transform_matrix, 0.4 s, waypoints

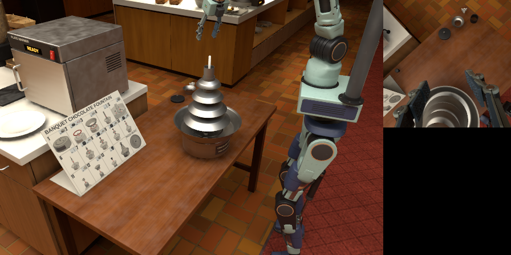R 548 -68 503, 29 -26 -92, -66 -75 1, 71. Base. Camera 151 1313 923, 27 -80 -54, -95 -33 1
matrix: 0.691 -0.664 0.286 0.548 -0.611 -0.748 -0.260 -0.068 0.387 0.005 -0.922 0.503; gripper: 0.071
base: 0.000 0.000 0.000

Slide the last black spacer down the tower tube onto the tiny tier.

matrix: 0.686 -0.637 0.352 0.589 -0.568 -0.771 -0.289 -0.212 0.455 -0.002 -0.890 0.454; gripper: 0.068
